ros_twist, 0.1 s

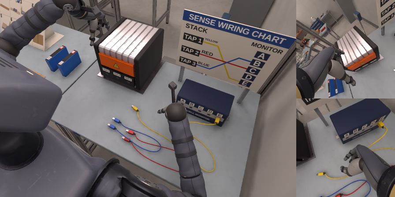R 493 -113 949, 8 68 -73, 67 -58 -46, 11, tips 15 28 125, 15 66 126, 6 43 74, -10 40 66, -21 39 60. L 565 231 1200, 0 0 -100, -100 0 0, 72, tips 15 12 123, 16 -105 124, 6 -44 75, -10 -40 66, -22 -39 60. Base. Camera 35 -267 1692, 53 27 -80, 46 -89 1

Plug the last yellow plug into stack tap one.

right_twist: {linear: {x: -0.024, y: 0.227, z: -0.016}, angular: {x: -0.72, y: -0.41, z: 0.81}}
right_gripper: {position: 0.011}
right_thumb: {thumb_x: 0.000, thumb_y: 0.000, thumb_z: 0.000}
right_index: {index_x: 0.000, index_y: 0.000, index_z: 0.000}
right_middle: {middle_x: 0.000, middle_y: 0.000, middle_z: 0.000}
right_ring: {ring_x: 0.000, ring_y: 0.000, ring_z: 0.000}
right_little: {little_x: 0.000, little_y: 0.000, little_z: 0.000}
left_twist: {linear: {x: 0.000, y: 0.000, z: 0.000}, angular: {x: 0.00, y: 0.00, z: 0.00}}
left_gripper: {position: 0.072}
left_thumb: {thumb_x: 0.000, thumb_y: 0.000, thumb_z: 0.000}
left_index: {index_x: 0.000, index_y: 0.000, index_z: 0.000}
left_middle: {middle_x: 0.000, middle_y: 0.000, middle_z: 0.000}
left_ring: {ring_x: 0.000, ring_y: 0.000, ring_z: 0.000}
left_little: {little_x: 0.000, little_y: 0.000, little_z: 0.000}
cmd_vel: {linear: {x: 0.000, y: 0.000}, angular: {z: 0.00}}
